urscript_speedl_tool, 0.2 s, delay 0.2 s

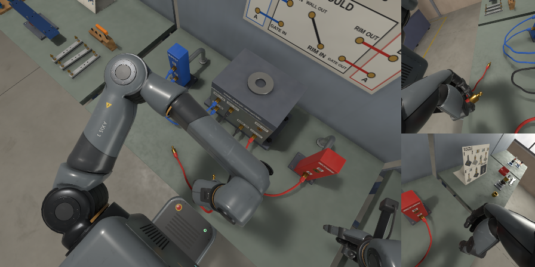R 341 547 -65, -25 93 25, 85 34 -40, 30, tips 17 23 123, 26 70 124, 6 70 124, -13 40 67. L 40 624 55, 34 93 12, 94 -33 -7, 11, tips 17 -34 123, 25 -62 124, 6 -60 124, -14 -43 56. Base. Camera 871, 0 94 34, 100 0 0

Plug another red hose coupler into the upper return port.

speedl(in_tool([0.000, 0.000, 0.000, 0.00, 0.00, 0.00]), a=5) # right
rq_move(174) # right
set_thumb([0.000, 0.000, 0.000]) # right
set_index([0.000, 0.000, 0.000]) # right
set_middle([0.000, 0.000, 0.000]) # right
set_ring([0.000, 0.000, 0.000]) # right
speedl(in_tool([-0.042, 0.222, 0.162, -0.51, -0.36, 0.63]), a=5) # left
rq_move(254) # left
set_thumb([0.000, 0.000, 0.000]) # left
set_index([0.000, 0.000, 0.000]) # left
set_middle([0.000, 0.000, 0.000]) # left
set_ring([0.000, 0.000, 0.000]) # left
set_base([0.000, 0.000, 0.00])
